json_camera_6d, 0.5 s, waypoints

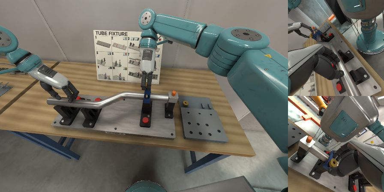R 18 -53 465, 0 68 74, -19 72 -66, 34, tips 15 22 124, 21 71 126, 4 71 126. L -316 8 434, -17 65 74, -98 -13 -11, 30, tips 15 -24 125, 24 -69 126, 6 -69 125. Base. Camera 1337, 0 -67 -74
{"right": {"position": [0.018, -0.053, 0.465], "rotation": [0.981, 0.143, -0.131, -0.194, 0.723, -0.663], "gripper": 0.034, "thumb": [0.015, 0.022, 0.124], "index": [0.021, 0.071, 0.126], "middle": [0.004, 0.071, 0.126]}, "left": {"position": [-0.316, 0.008, 0.434], "rotation": [-0.023, 0.746, -0.665, -0.985, -0.131, -0.112], "gripper": 0.030, "thumb": [0.015, -0.024, 0.125], "index": [0.024, -0.069, 0.126], "middle": [0.006, -0.069, 0.125]}, "base": [0.000, 0.000, 0.000]}

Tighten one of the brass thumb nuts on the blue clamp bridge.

{"right": {"position": [0.018, -0.057, 0.468], "rotation": [0.972, 0.168, -0.162, -0.233, 0.731, -0.641], "gripper": 0.008, "thumb": [0.015, 0.030, 0.124], "index": [0.021, 0.064, 0.126], "middle": [0.004, 0.063, 0.125]}, "left": {"position": [-0.317, 0.010, 0.438], "rotation": [-0.020, 0.746, -0.665, -0.984, -0.133, -0.120], "gripper": 0.032, "thumb": [0.015, -0.024, 0.125], "index": [0.024, -0.075, 0.127], "middle": [0.007, -0.070, 0.125]}, "base": [0.000, 0.000, 0.000]}
